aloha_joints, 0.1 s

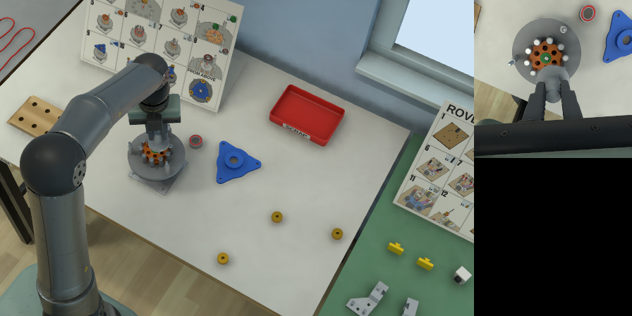R joints -28 12 -17 109 4 60 -25, 472 96 1010, 0 -1 -100, 57 -82 1, 19. Torso joints 471. Base. Camera -184 -446 2303, 46 24 -86, 51 -86 3
[-0.488, 0.214, -0.302, 1.904, 0.063, 1.039, -0.443, 0.17, 0.471, 0.000, 0.000, 0.000]

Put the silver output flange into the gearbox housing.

[-0.551, 0.275, -0.348, 1.909, 0.109, 0.975, -0.392, 0.00, 0.471, 0.000, 0.000, 0.000]
